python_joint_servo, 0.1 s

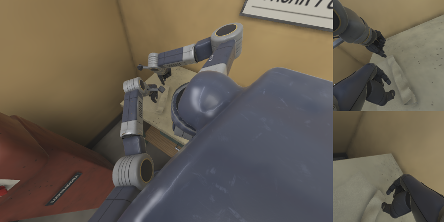R joints 79 98 -114 92 57 -70 89, 412 -552 947, -16 -6 -99, 40 -92 -1, 12, tips 15 28 125, 15 66 125, 6 43 74, -10 40 66, -21 39 59. L joints -68 65 29 36 -9 -62 -15, 367 -394 946, -13 -7 -99, -40 92 -1, 7, tips 15 -32 124, 15 -63 125, 6 -44 74, -10 -40 66, -21 -39 60. Torso joints 614. Camera 72 -64 1464, 31 -47 -83, -84 -55 0
right.servo_j([1.377, 1.703, -1.994, 1.603, 0.994, -1.229, 1.551])
right.gripper.move(0.012)
right.move_thumb(0.015, 0.028, 0.125)
right.move_index(0.015, 0.066, 0.125)
right.move_middle(0.006, 0.043, 0.074)
right.move_ring(-0.010, 0.040, 0.066)
right.move_little(-0.021, 0.039, 0.059)
left.servo_j([-1.193, 1.139, 0.503, 0.626, -0.153, -1.089, -0.265])
left.gripper.move(0.007)
left.move_thumb(0.015, -0.032, 0.124)
left.move_index(0.015, -0.063, 0.125)
left.move_middle(0.006, -0.044, 0.074)
left.move_ring(-0.010, -0.040, 0.066)
left.move_little(-0.021, -0.039, 0.060)
torso.move(0.614)

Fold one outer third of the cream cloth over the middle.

right.servo_j([1.350, 1.655, -1.993, 1.614, 0.939, -1.222, 1.632])
right.move_thumb(0.015, 0.027, 0.125)
right.move_index(0.015, 0.067, 0.126)
right.move_middle(0.006, 0.043, 0.075)
left.servo_j([-1.239, 1.088, 0.475, 0.677, -0.191, -1.075, -0.229])
left.gripper.move(0.003)
left.move_thumb(0.015, -0.034, 0.124)
left.move_index(0.016, -0.060, 0.125)
left.move_ring(-0.010, -0.040, 0.065)
